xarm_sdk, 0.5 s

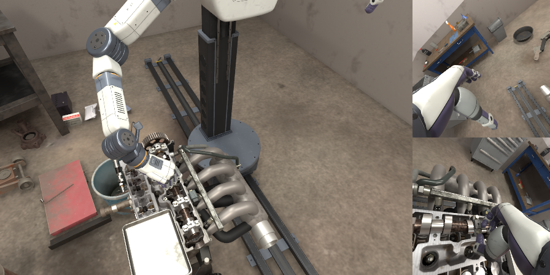R 435 -478 743, 0 0 -100, 53 85 0, 7, tips 17 31 106, 18 63 108, 7 43 74, -10 40 66, -21 38 59. L 624 -13 1259, 0 0 -100, -100 0 0, 96, tips 15 12 123, 21 -106 124, 4 -106 125, -13 -107 122, -28 -104 102. Base. Camera 920 -562 1474, -61 29 -74, 44 90 -1
right.set_servo_cartesian([434.7, -478.0, 742.6, -179.9, 0.2, 148.1])
right.set_gripper_position(60)
right.move_thumb(17.4, 31.2, 106.3)
right.move_index(17.7, 62.9, 108.1)
right.move_middle(6.5, 43.1, 74.2)
right.move_ring(-9.5, 39.8, 65.6)
right.move_little(-21.5, 38.5, 59.2)
left.set_servo_cartesian([624.3, -13.1, 1258.7, -180.0, 0.0, -90.0])
left.set_gripper_position(850)
left.move_thumb(15.0, 12.0, 123.1)
left.move_index(21.1, -105.6, 124.2)
left.move_middle(4.0, -106.2, 125.3)
left.move_ring(-12.6, -106.9, 121.5)
left.move_little(-28.2, -104.4, 102.2)
base.move(0.0, 0.0, 0.0)

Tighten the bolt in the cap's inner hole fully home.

right.set_servo_cartesian([434.2, -474.4, 741.4, -180.0, 0.1, 210.4])
right.set_gripper_position(65)
right.move_thumb(17.4, 31.0, 106.4)
right.move_index(17.5, 62.7, 108.0)
right.move_middle(6.5, 43.2, 74.4)
right.move_ring(-9.6, 39.9, 65.2)
right.move_little(-21.2, 38.3, 59.2)
left.set_servo_cartesian([624.9, -12.9, 1258.3, -180.0, 0.0, -90.0])
